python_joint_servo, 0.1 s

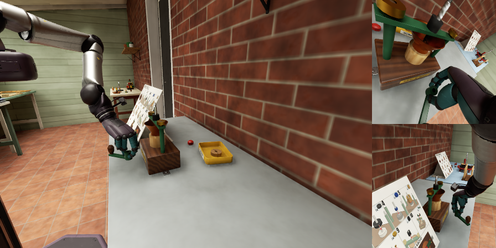R joints -20 98 -46 119 -15 -35 109, 329 -257 67, 0 0 -100, 32 -95 0, 18, tips 15 29 124, 24 62 126, 6 62 125, -10 42 56, -22 42 51. Torso joints 917. Base. Camera 98 -793 348, 67 68 -31, 71 -71 -2
arm.servo_j([-0.346, 1.708, -0.797, 2.072, -0.257, -0.616, 1.900])
arm.gripper.move(0.018)
arm.move_thumb(0.015, 0.029, 0.124)
arm.move_index(0.024, 0.062, 0.126)
arm.move_middle(0.006, 0.062, 0.125)
arm.move_ring(-0.010, 0.042, 0.056)
arm.move_little(-0.022, 0.042, 0.051)
torso.move(0.917)
base.move(0.000, 0.000, 0.000)

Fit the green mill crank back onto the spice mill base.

arm.servo_j([-0.333, 1.783, -0.998, 2.172, -0.368, -1.097, 1.676])
arm.gripper.move(0.003)
arm.move_thumb(0.018, 0.052, 0.116)
arm.move_index(0.022, 0.050, 0.122)
arm.move_middle(0.006, 0.053, 0.121)
arm.move_ring(-0.010, 0.042, 0.057)
arm.move_little(-0.021, 0.041, 0.051)
